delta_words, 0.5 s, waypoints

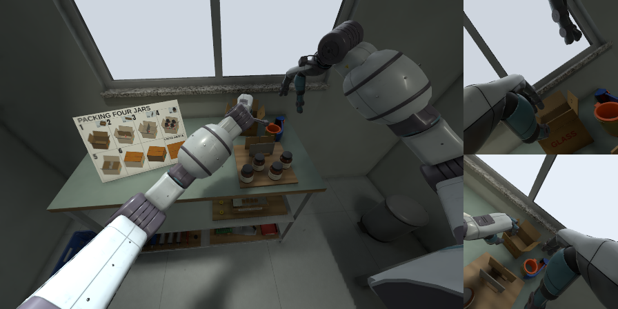R 244 336 641, 0 100 0, -25 0 97, 119, tips 21 -14 152, 30 130 154, 6 130 154. L 68 452 724, 4 82 56, -8 57 -82, 37, tips 22 -29 153, 29 -86 154, 6 -86 154. Base. Head -14 46. Camera 1498, 0 72 70, 100 0 0

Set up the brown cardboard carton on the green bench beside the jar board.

R right 1 down 3 away 4t500500500i500500500m500500500 L left 1 down 3 away 4 tipaway 0 close 2t500498500i500499501m500500500 B500500500 E500499
